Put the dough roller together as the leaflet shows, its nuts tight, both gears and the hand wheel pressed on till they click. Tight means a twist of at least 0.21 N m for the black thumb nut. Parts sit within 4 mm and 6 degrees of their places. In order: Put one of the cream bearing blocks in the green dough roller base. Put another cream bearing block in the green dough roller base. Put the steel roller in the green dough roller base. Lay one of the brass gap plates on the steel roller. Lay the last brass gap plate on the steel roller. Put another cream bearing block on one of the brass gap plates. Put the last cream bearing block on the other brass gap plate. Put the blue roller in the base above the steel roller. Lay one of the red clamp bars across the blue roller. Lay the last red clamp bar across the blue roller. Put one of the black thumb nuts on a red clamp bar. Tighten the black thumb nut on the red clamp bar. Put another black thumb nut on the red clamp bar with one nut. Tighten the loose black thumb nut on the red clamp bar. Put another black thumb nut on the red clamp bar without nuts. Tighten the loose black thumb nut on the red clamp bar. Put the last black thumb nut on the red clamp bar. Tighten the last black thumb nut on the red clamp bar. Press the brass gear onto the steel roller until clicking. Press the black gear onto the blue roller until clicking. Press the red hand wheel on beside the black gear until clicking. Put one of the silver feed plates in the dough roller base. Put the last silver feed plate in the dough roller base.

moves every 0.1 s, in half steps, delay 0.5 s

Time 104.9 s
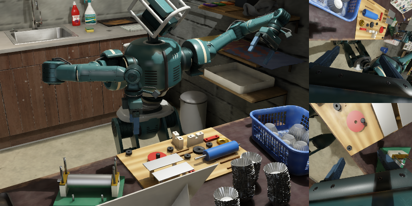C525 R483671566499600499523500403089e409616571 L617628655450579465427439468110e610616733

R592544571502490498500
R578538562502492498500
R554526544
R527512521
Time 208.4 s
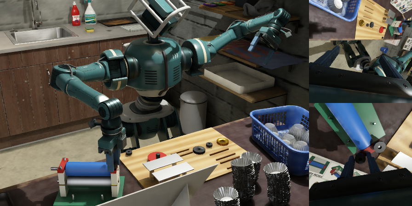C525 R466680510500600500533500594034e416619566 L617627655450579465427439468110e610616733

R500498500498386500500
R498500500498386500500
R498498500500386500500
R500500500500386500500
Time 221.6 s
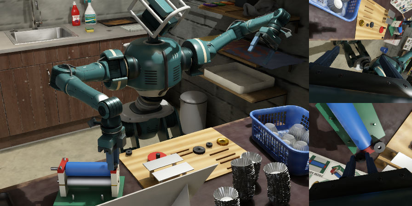C525 R465679510499600500535500593027e416619566 L617628655450579465427439468110e610616733

R500500500500498500500
R500500498500474500500
R500500498500430500500
R498500500500398500500
R498500500500386502500e498500502
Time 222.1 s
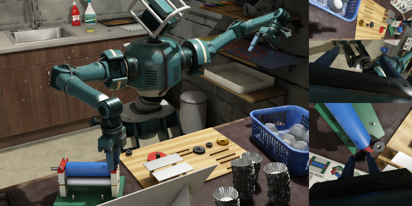C525 R466679511500600500536500593035e416619566 L617628655450579465427439468110e610616733

R500500500500386502500
R502498500500386500500
R500500500500386500500
R500500500498386500500
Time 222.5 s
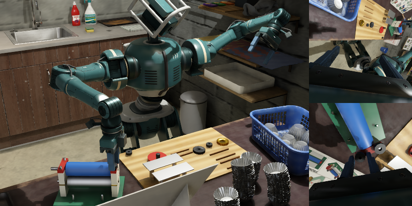C525 R466679510500600500503500600034e415620566 L617628655450579465427439468110e610616733

R500500500500388500500e500502500
R500500500500386500500
R500500500500386500500
R498500500500386500500
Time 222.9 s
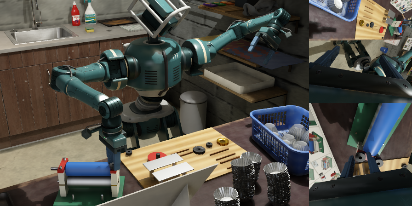C525 R466679510500600501435499576034e416621566 L617628655450579465427439468110e610616733

R500500500500386500500e500500500
R500500500500386500500
R502500500500386500500
R500502500500386500500
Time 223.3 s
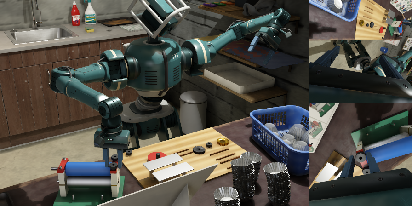C525 R466679510500600500400500501034e416622566 L617628655450579465427439468110e610616733

R500502500500386500500
R500500500500386500500e500500500
R500500500500386500500
R500498500500384500500
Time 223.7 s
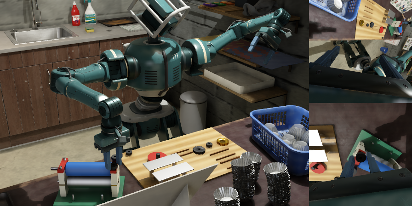C525 R466679510500600500433500426034e415623565 L617628655450579465428439468110e610616733

R500500500500386500500
R500500500500388500500e500500500
R500500500500388500500
R502500500500386500500
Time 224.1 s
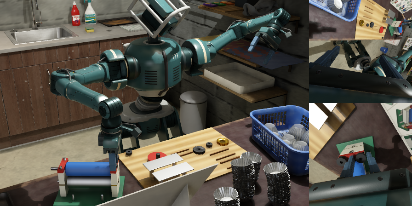C525 R466679510500600500521500402034e415624565 L617628655450579465427439468110e610616733

R500502500500386500500
R500500500500386500500
R500500500500412500500e498498502
R500500500500456500500
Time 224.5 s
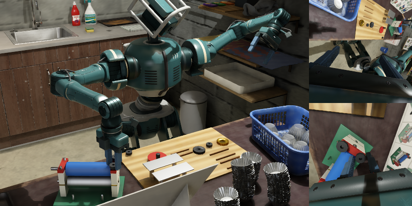C525 R465679510500600500581500442034e415624565 L617628655450579465427439468110e610616733

hold
hold
R500500500500502500466
hold
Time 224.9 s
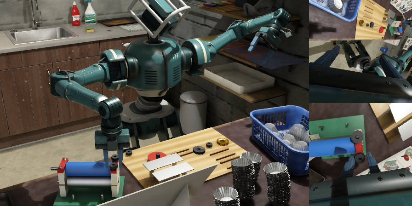C525 R466679510500600500597500523034e415626565 L617628655450579465427439468110e610616733

hold
hold
R502500502500506500500
R502500502500546500500
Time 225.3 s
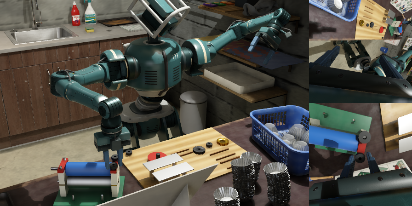C525 R466679510500600500591500542034e415625565 L617628655450579465427439468110e610616733

R502500502500590500500
R502500502500612500500
R502500502500614500500
R502500502500616500500e500490502
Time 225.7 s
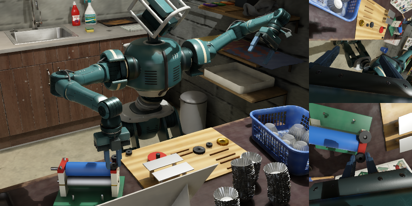C525 R465679510500600500591500541027e415625565 L617628655450579465427439468110e610616733

R502500502500616500500
R502500502500614500500
R502500502500614498500
R502500502500614498500
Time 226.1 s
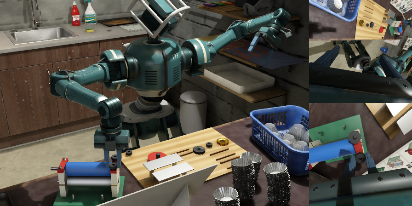C525 R465679510500600500599500488027e415625565 L617628655450579465427439468110e610616733

R502500502500616498500
R502500502500616498500e498492502
R502500502500614498500
R502500502500614500500
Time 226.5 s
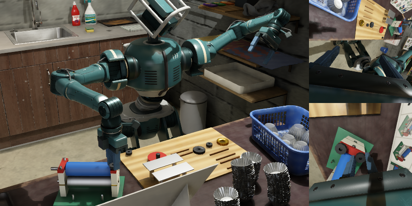C525 R465679510499600500557500418027e415624565 L617628655450579465427439468110e610616733

R502500502502614500500
R502500502502616498500
R502500502500616498500e502492500
R502500502500614498500
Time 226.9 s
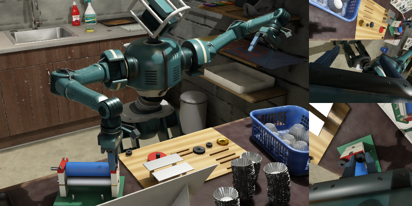C525 R465679510500600500476500403027e415623565 L617627655450579465427439467110e610616733

R502500502502614500500
R502500502502616498500
R502500502500614498500
R502498502500614498500e500490502
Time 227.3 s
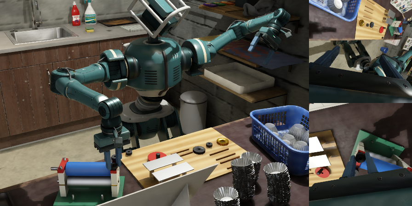C525 R465679510500600500411500453027e415623565 L617628655450579465427439468110e610616733

R502498502502614498500
R502498502502614498500
R502498502500614498500
R502498502500616500500
